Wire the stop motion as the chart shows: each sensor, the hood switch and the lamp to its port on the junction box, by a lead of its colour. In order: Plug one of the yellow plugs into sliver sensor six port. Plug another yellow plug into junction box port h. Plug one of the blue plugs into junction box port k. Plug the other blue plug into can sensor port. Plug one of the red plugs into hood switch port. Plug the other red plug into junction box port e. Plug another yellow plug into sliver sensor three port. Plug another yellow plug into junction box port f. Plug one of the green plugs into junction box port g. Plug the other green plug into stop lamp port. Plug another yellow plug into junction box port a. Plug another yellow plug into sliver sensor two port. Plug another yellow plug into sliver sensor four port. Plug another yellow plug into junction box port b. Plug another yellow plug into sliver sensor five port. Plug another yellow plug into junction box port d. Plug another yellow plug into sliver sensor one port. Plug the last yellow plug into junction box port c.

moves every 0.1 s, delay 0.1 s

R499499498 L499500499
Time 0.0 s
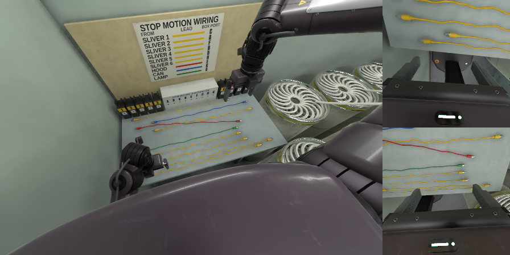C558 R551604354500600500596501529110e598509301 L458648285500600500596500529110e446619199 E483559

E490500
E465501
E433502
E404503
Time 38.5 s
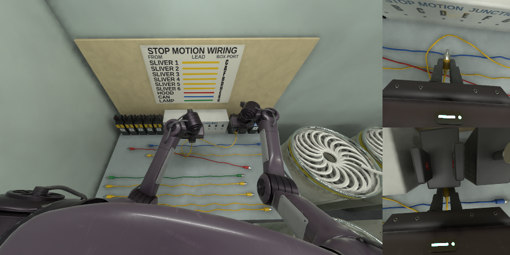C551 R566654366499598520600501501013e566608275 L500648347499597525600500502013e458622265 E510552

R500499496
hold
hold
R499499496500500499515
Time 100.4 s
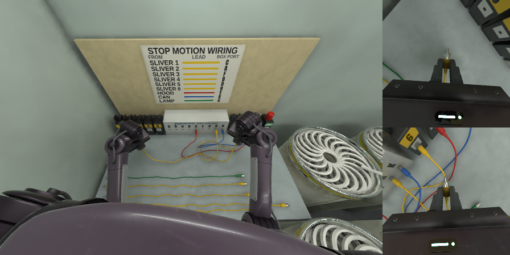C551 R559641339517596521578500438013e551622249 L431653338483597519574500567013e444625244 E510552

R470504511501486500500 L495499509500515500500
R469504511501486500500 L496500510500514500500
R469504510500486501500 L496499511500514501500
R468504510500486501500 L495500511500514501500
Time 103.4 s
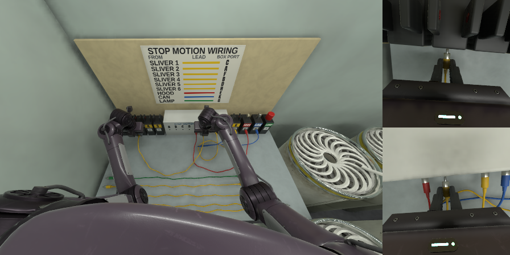C552 R518655361499597526600500501013e553613268 L424655360499597526600500501013e450622267 E510552

hold
hold
R500500500
hold
R500499501
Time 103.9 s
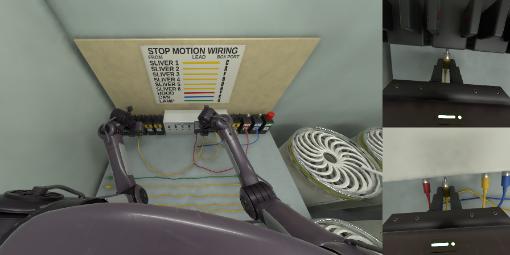C552 R517655362499597526600500501013e553613268 L424655360499597526600500502013e450622267 E510552

R501499502
R501499503
R501499504
R501499505
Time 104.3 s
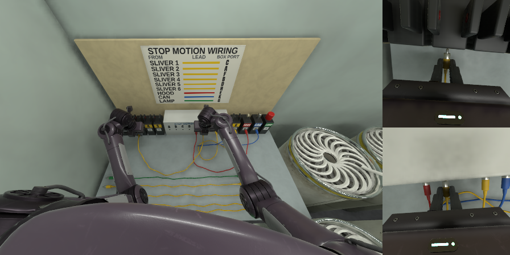C551 R517655363499597525600500501013e553612270 L424655360499597526600500502013e450622268 E510552

R501499505
R501499506501500500500
R501499508
R501499508
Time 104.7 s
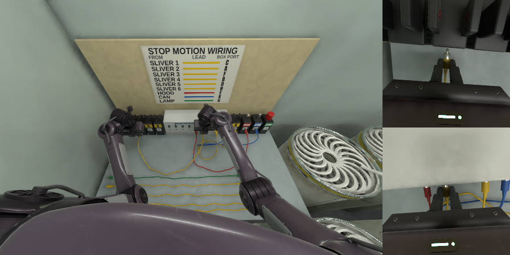C551 R517655365500597525600500501013e552611272 L424655361499597526600500502013e449622268 E510552

R501499507
hold
hold
R500499505
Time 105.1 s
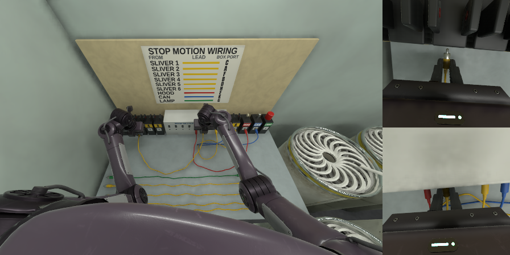C551 R517655366500597524600500502013e552610274 L424655361499597526600500502013e449622269 E510552

R500499503
R500499500
R500499498
R501499496
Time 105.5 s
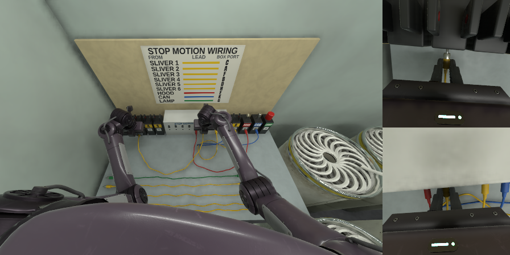C551 R517655365500597525600500501013e552611272 L424655361499597526600500502013e449622268 E510552

R501499494
hold
hold
R500499494499500500514
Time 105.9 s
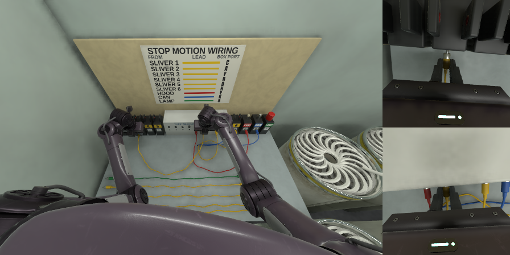C552 R517655364499596526600500501013e553612269 L424655360499597526600500502013e450622266 E510552

hold
hold
hold
hold
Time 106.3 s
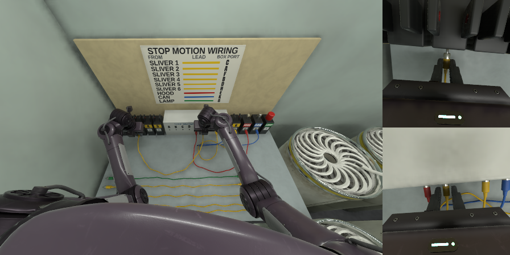C552 R517655363499597526600500501021e553612269 L424655360499597526600500502013e450622267 E510552

hold
R501498500
R501491498
R501484495
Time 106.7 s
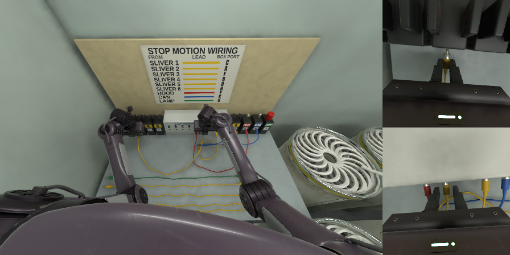C552 R517654363500597525600500501027e552612270 L424655360499597526600500502013e450622267 E510552

R504480490501502500500
R509480485500506500500
R516486481500511500500
R520492479500514500500
